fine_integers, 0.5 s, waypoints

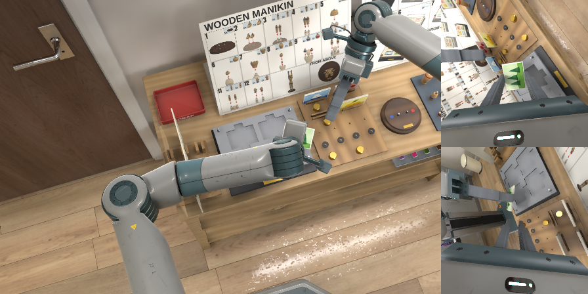R 622 -226 164, -47 41 -78, 63 -46 -63, 22. L 600 -128 124, 44 -35 -83, -72 42 -56, 55. Base. Camera 218 136 1233, 35 -5 -94, -28 -96 -5
62181,-22596,16385,-22375,-11000,3372,2193,59996,-12821,12362,-13655,24508,-8029,5504,0,0,0

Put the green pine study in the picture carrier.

66862,-34117,12557,-22712,-19035,1084,2193,59868,-10170,9165,-21106,22727,-1318,4686,-10,12,5
